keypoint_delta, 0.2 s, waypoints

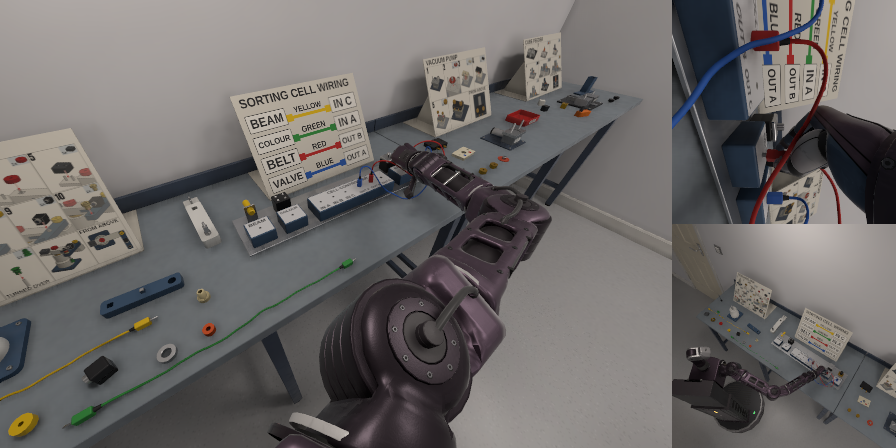R 214 425 713, 36 63 69, -71 -29 64, 1, tips 6 28 105, 14 46 106, 5 37 57, -8 35 50, -18 34 46. Base. Head -68 44. Camera 496, 0 70 72, 100 0 0

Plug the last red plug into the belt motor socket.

R502507500496498503503501497t510532485i507469483m500500498r500500498l500500499 B500500500
